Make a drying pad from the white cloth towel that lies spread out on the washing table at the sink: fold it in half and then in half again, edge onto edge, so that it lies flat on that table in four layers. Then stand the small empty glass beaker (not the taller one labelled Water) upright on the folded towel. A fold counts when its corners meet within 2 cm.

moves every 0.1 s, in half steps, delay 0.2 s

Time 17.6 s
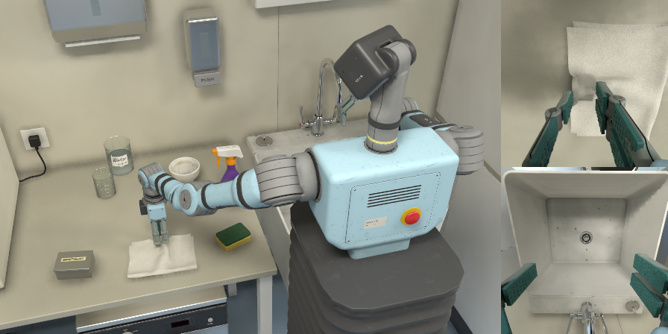C537 R586740626500600500403500477120e599701570 L427795559499600501519501402032e465724515

L513472498499522499500
L518486492500530500500
L522498488499534499500
L524502487499538499500
L522502488500538497500
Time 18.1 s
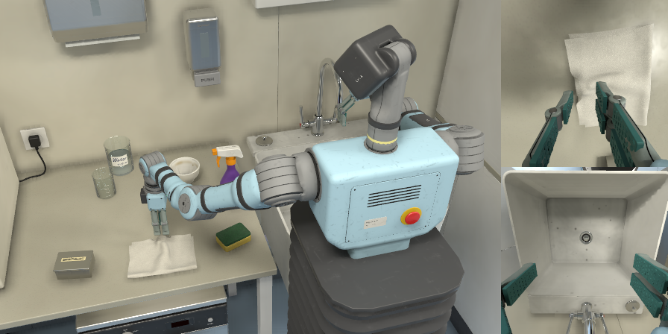C537 R586740626500600500403500477120e599701570 L430789559499600500498500400032e465727510

L522502488500538497500
L524502487499538499500
L522502488500538500500
L522502488499538499500
L524502487500538497500
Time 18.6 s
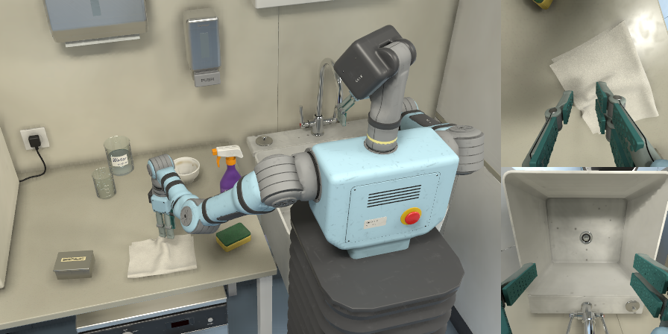C537 R586740626500600500403500477120e599701570 L436789556499600500463500407032e467733504

L524502487500538497500
L522502488499538499500
L522502488499538499500
L522502488499538499500
L522500488500536500500
